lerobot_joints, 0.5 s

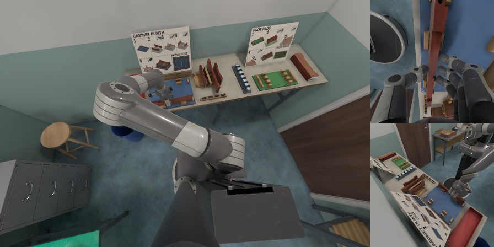R joints -74 63 -52 106 44 47 -28, 532 251 86, 13 -15 -98, 98 18 10, 20, tips 0 -21 174, 30 23 177, 0 22 177, -30 21 177. Torso joints 880. Base. Camera -3 154 904, 37 -2 -93, -6 -100 0
{"j1.pos": -73.9, "j2.pos": 62.5, "j3.pos": -51.9, "j4.pos": 105.9, "j5.pos": 44.3, "j6.pos": 46.9, "j7.pos": -28.4, "grip.pos": 13, "thumb_x.pos": 0.0, "thumb_y.pos": -21.4, "thumb_z.pos": 174.1, "index_x.pos": 30.3, "index_y.pos": 23.1, "index_z.pos": 177.4, "middle_x.pos": 0.0, "middle_y.pos": 22.3, "middle_z.pos": 177.3, "ring_x.pos": -30.3, "ring_y.pos": 20.9, "ring_z.pos": 177.3, "t1.pos": 880.1, "forward.pos": 0.0, "left.pos": 0.0, "turn_left.pos": 0.0}

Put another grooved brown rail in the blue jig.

{"j1.pos": -72.0, "j2.pos": 59.2, "j3.pos": -58.4, "j4.pos": 105.6, "j5.pos": 38.2, "j6.pos": 54.2, "j7.pos": -23.9, "grip.pos": 16, "thumb_x.pos": 0.0, "thumb_y.pos": -24.6, "thumb_z.pos": 176.5, "index_x.pos": 30.3, "index_y.pos": 22.5, "index_z.pos": 178.6, "middle_x.pos": 0.0, "middle_y.pos": 22.7, "middle_z.pos": 178.3, "ring_x.pos": -30.3, "ring_y.pos": 22.3, "ring_z.pos": 178.5, "t1.pos": 880.9, "forward.pos": -0.2, "left.pos": 0.0, "turn_left.pos": 0.0}
